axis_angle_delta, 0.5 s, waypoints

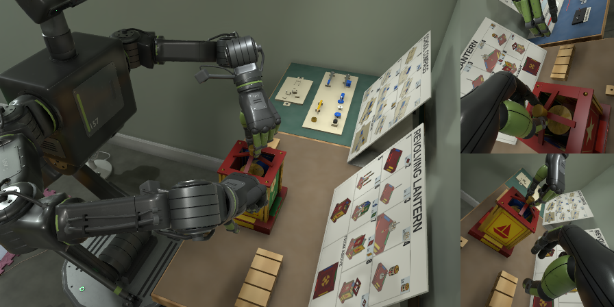R 577 -209 986, 12 20 -97, 4 98 21, 41, tips 15 19 124, 24 75 126, 7 75 125, -10 40 66, -22 39 60. L 530 -7 974, 2 -2 -100, -69 72 -3, 4, tips 15 -33 125, 16 -60 125, 6 -45 63, -10 -43 56, -22 -42 51. Base. Camera 747 -643 1540, -30 70 -65, 92 38 -2

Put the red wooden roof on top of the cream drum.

right position: 0.0 0.1 0.0; rotation: -0.90 -0.43 -0.02 0.2; gripper: 4.0; thumb: -0.1 0.1 0.0; index: 0.0 0.0 0.0; middle: 0.0 0.0 0.0; ring: 0.0 0.0 0.0; little: 0.0 0.0 -0.1
left position: -0.2 -0.1 -0.4; rotation: -0.71 -0.60 0.36 0.5; gripper: 1.7; thumb: 0.0 1.2 -0.1; index: -0.1 -1.2 -0.1; middle: 0.0 0.0 0.2; ring: 0.0 0.1 0.2; little: 0.1 0.0 0.0
base: 0.0 0.0 0.1
